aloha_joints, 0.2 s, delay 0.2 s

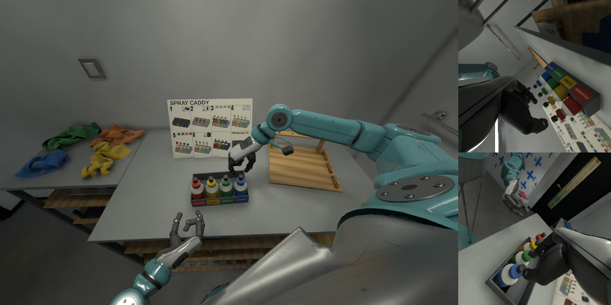R joints 36 71 -38 119 93 -62 -33, 383 -261 186, 0 0 -100, 36 93 0, 16, tips 15 25 124, 15 68 125, 7 43 74. L joints 34 36 -89 118 -64 -24 10, 352 -48 142, 91 -40 -9, 40 92 0, 23, tips 15 -20 124, 15 -74 125, 6 -44 74. Torso joints 377. Base. Head -32 45. Camera 114 -44 616, 60 -38 -70, -54 -84 0
[0.600, 0.636, -1.548, 2.062, -1.110, -0.422, 0.172, 0.24, 0.015, -0.020, 0.124, 0.015, -0.074, 0.125, 0.006, -0.044, 0.074, 0.627, 1.239, -0.657, 2.085, 1.618, -1.079, -0.580, 0.16, 0.015, 0.025, 0.124, 0.015, 0.068, 0.125, 0.007, 0.043, 0.074, 0.377, 0.000, 0.000, 0.000, -0.565, 0.781]

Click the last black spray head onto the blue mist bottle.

[0.600, 0.635, -1.549, 2.063, -1.109, -0.424, 0.171, 0.24, 0.015, -0.020, 0.124, 0.015, -0.073, 0.125, 0.006, -0.044, 0.074, 0.611, 1.256, -0.654, 2.082, 1.632, -1.068, -0.599, 0.16, 0.015, 0.025, 0.124, 0.015, 0.068, 0.125, 0.006, 0.043, 0.074, 0.377, 0.000, 0.000, 0.000, -0.568, 0.779]
